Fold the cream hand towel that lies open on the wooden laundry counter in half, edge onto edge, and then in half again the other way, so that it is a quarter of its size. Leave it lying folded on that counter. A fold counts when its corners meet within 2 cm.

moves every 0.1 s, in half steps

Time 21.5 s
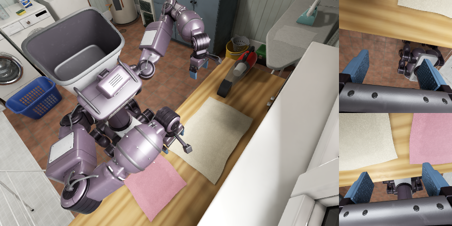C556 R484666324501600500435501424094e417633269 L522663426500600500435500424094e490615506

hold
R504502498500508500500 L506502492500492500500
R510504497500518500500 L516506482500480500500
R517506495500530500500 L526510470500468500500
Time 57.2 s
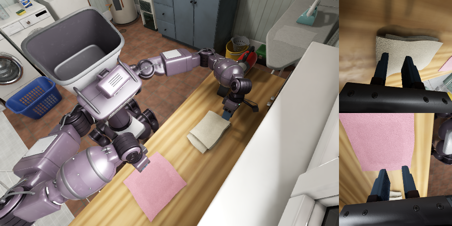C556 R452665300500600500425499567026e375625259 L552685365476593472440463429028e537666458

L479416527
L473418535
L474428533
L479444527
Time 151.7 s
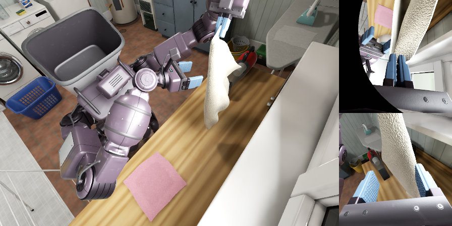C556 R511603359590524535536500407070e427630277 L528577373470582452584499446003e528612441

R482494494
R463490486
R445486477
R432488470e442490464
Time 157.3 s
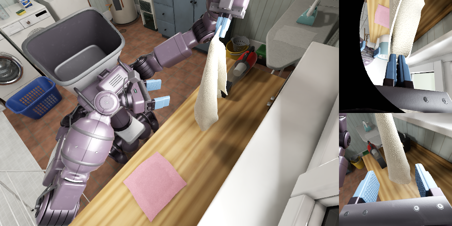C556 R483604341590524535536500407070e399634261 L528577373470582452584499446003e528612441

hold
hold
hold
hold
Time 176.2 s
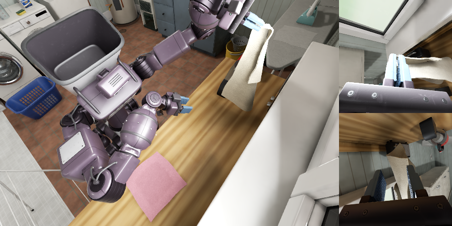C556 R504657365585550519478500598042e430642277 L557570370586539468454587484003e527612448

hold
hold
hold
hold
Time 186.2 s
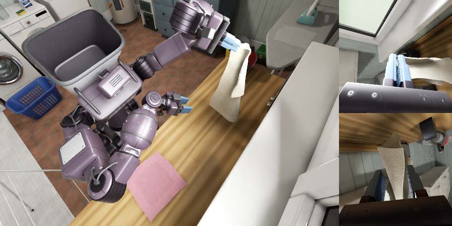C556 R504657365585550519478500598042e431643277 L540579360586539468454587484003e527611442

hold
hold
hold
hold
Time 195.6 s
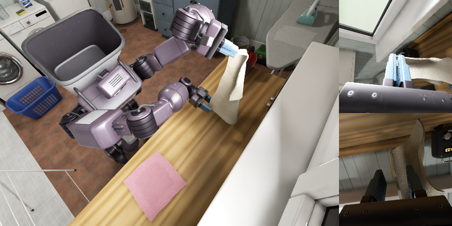C556 R535677374575536444560500580040e459631329 L540584361586539468454587484003e528613443

R507506495
R503502500500498500494
hold
R500498500500500500495
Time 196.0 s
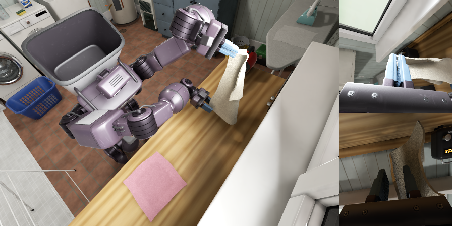C556 R536678373575536445559500581029e459632329 L540584361586539468454587484003e529613443

hold
R500500500500500500495
hold
R498500499500500500495
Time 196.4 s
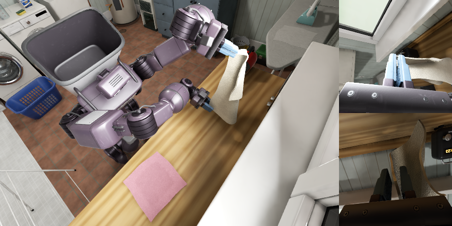C556 R536678373575536445559500580019e459632329 L540584361586539468454587484003e529613443

hold
R500500500500500500495
hold
R500500500500500500497
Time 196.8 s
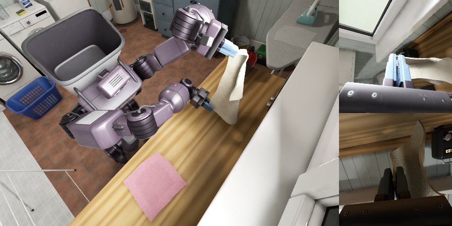C556 R536678373575536445559500580009e459632328 L540584361586539468454587484003e529613443

hold
R500500500500500500497
hold
hold
hold
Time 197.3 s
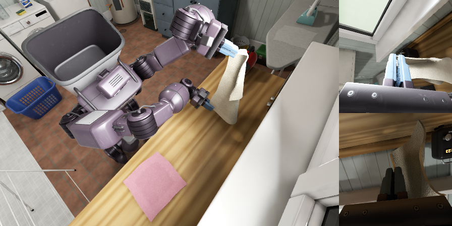C556 R536678373575536445559500580003e459632328 L540584361586539468454587484003e529613443

R495496496500496503500 L502502504498498506500
R489492491501492506504 L504506508493494512500
R483488486502488507500 L506508512488492516500
R480486484503484510500 L505510517484490520500
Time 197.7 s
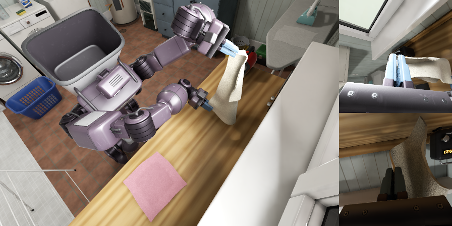C556 R534676371577539449555501584003e457630324 L541585362584544469448583478003e529614444

R478484480503482510500 L507512521483488525500
R475482477504480511500 L507514521482488529500
R473482476503480512500 L508514519479488530500
R473482476503480512500 L508514519479486530500
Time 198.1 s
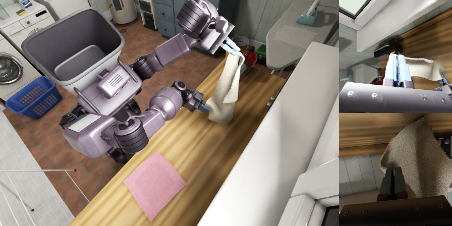C556 R528673366580546461542503591003e451625312 L542588366577556468436566462003e530616446

R473482479503478512500e464476449 L507514521482486529500
R472482478503478512500 L507512521481488528500e500506520
R472482478503480512500 L507512521479488530500
R473482479503480512500 L507512521479486530500
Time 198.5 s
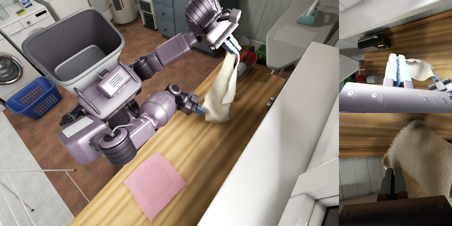C556 R523669362581553474528505596003e443621300 L544591370568565467429548448003e530618450

R473482479503478512500 L508514519481486528500
R472482478503478512500 L507514521481488528500
R472482478503480512500e455486457 L507512521479488530500
R470482479503480512500e454484461 L505512519479488530500
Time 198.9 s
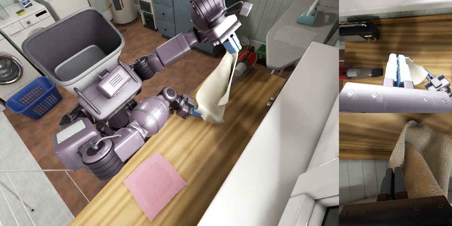C556 R516665356578562489511504599003e434618290 L546594375554574461427519435003e530621455

R470480479503478512500e453488460 L505512519479486530500
R472482478503478512500e456494463 L508512519482486529500
R473482476503480512500e456494465 L509512517482488529500
R472482478503480512500e456494468 L506512518481486528500
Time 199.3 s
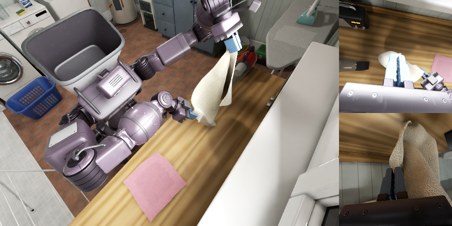C556 R510661351573569502494503600003e424616282 L547597379542579455432493427003e530624460

R469480481503480512500e457494471 L502512520485482526500
R469480481503480512500e461498475 L498516519490478523500
R474480482499480514500e468494482 L496522518497472520500
R477480484495482516500 L496526518502468517500
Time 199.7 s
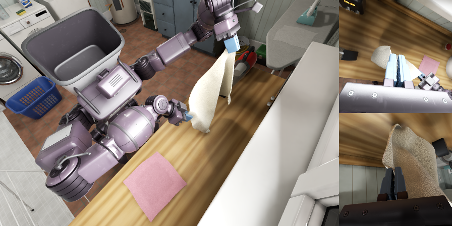C556 R503656347564575513479501598003e416615277 L547601383535582454448476418003e529626465

R477476487492484517500 L492526519505468517500
R476478489490484515500 L491524518505468517500
R477480490490484515500 L492526517505466517500
R477478490492484517500 L494528518505466517500
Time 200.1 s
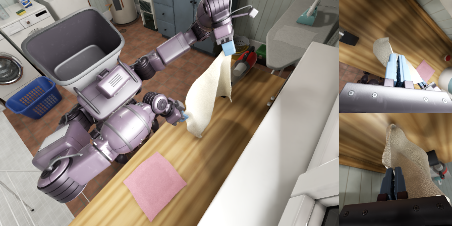C556 R498651345553583515467504594003e412613276 L545607387535587466473474407003e529626467

R477476490492484517500 L492526519505468517500
R477476490490484515500 L491522518505468517500
R477478490490484515500 L491524518505466517500
R479478488490484515500 L491526518505466517500e493498512
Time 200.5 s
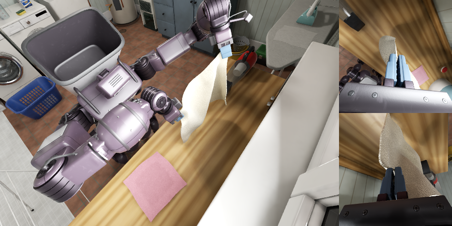C556 R494647343543589515457506590003e411611276 L544611391532592475497475403003e529627468

R479478488489484517500 L491526518504468518500e488490519
R477474487489484517500e507506501 L491524518504468518500e487488520
R476474489492484517500e508508499 L491524518505466517500e488488519
R477480487492484517500 L490526515505466517500e489492517
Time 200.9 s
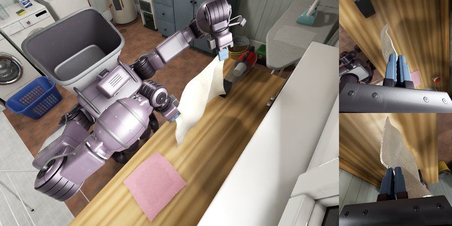C556 R488641339528595512445506583003e412611276 L542618395524596487528480406003e526625472

R479478488490484515500 L489524517505468517500e489492517
R477474490490484515500 L490522520505468517500e488492519
R477474490490484515500 L489522517504466518500e490494515
R477478487490484515500 L490526515504466518500e492498514
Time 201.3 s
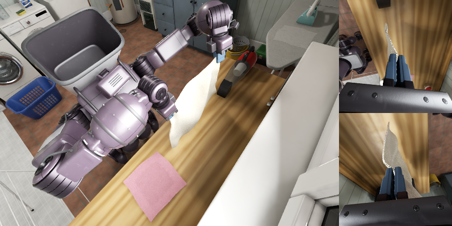C556 R483636337515598508434504575003e412609278 L539623399514599494552488416003e524623475

R480478487490486515500 L492526514505468517500e493502515
R480478490490486515500 L490520515504470514500e494502513
R482480491493488512500 L492516514503474512500
R485484493495490509500 L491514511503480510500
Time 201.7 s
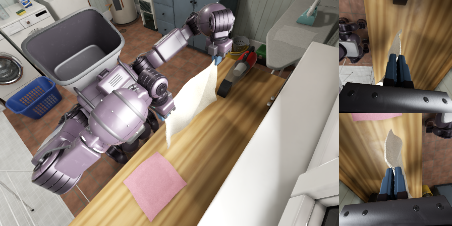C556 R479631334504600502427502568003e412606280 L537628402503600499571497429003e523623478

R491490493497492508500 L495512506502486507500
R495494493498496506500 L498508503501490506500
R497496498498498503500 L500502503500494503500
L499500502
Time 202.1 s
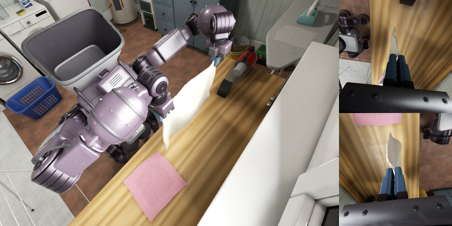C556 R477629333500600500424500565003e412606281 L537630403500600500576500435003e523624479

hold
hold
hold
hold
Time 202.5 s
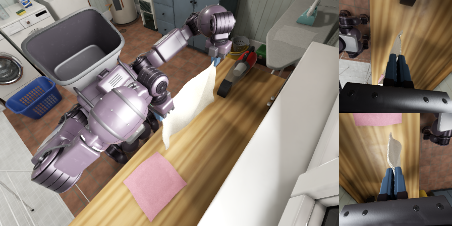C556 R477630333500600500424500565003e412606281 L537630403500600500576500435003e523624479

hold
hold
hold
hold
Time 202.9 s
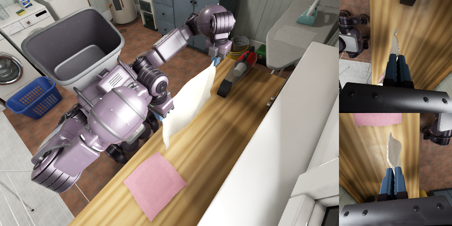C556 R477630333500600500424500565003e412606281 L537630403500600500576500435003e523624479

hold
hold
hold
hold
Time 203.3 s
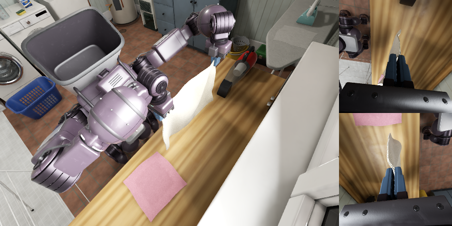C556 R477629333500600500424500565003e412606281 L537630403500600500576500435003e523624479

hold
hold
hold
hold
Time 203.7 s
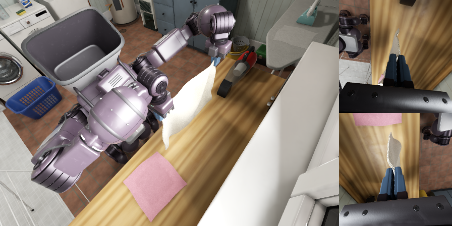C556 R477629333500600500424500565003e412606281 L537630403500600500576500435003e523624479

hold
R498500499 L503500502
R497500498 L503500505
R495500496 L503500505
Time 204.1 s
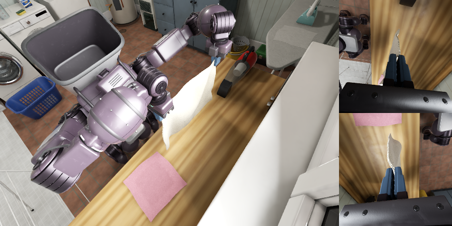C556 R477630333500600500424500565003e412606280 L537630403500600500576500435003e523624479

R495500493 L503498505
R495500493 L506498505e493494505
R497500495 L506500505
R495498496 L503500505
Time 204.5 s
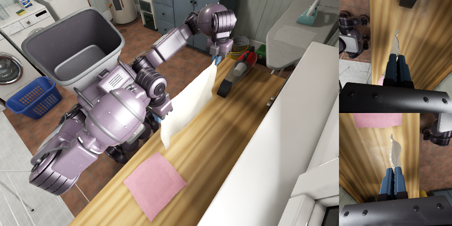C556 R476630332500600500424500565003e411606279 L538629405500600500576500435003e522624480

R495498496 L503500505
R495500496 L503500505
R497500495 L503500505
R498500496 L503500502
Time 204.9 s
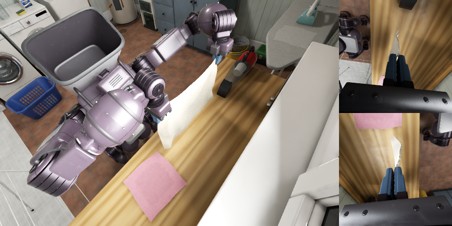C556 R475629331500600500424500565003e410606279 L539630406500600500576500435003e522624481

R498500499 L502500501
hold
hold
hold
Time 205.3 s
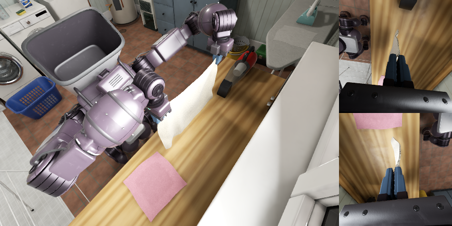C556 R475629331500600500424500565003e409606279 L539630406500600500576500435003e522624481

hold
hold
hold
hold
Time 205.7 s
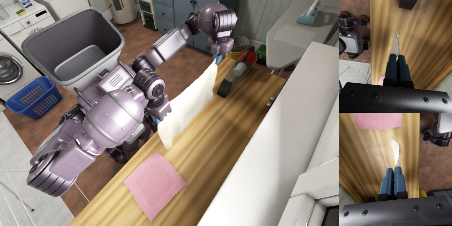C556 R475629331500600500424500565003e409606279 L539630406500600500576500435003e522624481

hold
hold
hold
hold
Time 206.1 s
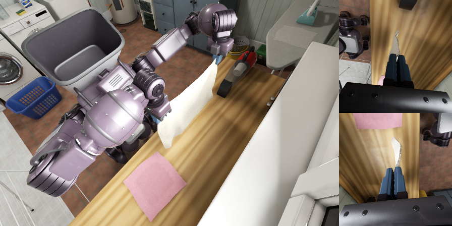C556 R475629331500600500424500565003e409606279 L539630406500600500576500435003e522624481

hold
hold
hold
hold
